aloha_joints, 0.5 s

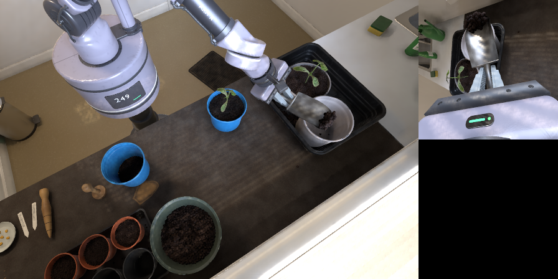R joints -34 46 82 -131 -29 -8, 551 443 1116, 27 53 -81, 34 -84 -43, 17. Torso joints 277. Camera 780 52 1712, -36 17 -92, 50 86 -4
[-0.595, 0.799, 1.432, -2.282, -0.510, -0.145, 0.16, 0.277]

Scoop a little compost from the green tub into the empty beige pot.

[-0.643, 0.846, 1.302, -2.316, -0.660, -0.097, 0.00, 0.277]
